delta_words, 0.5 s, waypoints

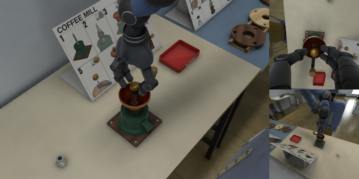R 0 659 567, -1 100 0, -76 -1 65, 40, tips 0 -32 177, 15 30 178, -15 31 178. Camera 873, 0 77 64, 100 0 0

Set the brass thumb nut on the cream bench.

R right 1 away 1 cw 41 open 1t500500500i500500500m500501500
